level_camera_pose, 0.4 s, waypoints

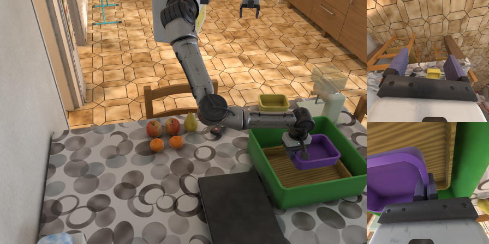R 424 944 932, -1 100 1, -98 0 -20, 4. L 375 765 1877, 0 100 0, 99 0 -12, 80. Camera 1083, 0 64 77, 100 0 0
R606736483499600501402500480004 L594691719500600500599500488080

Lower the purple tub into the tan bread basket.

R606747483500600500402500480000
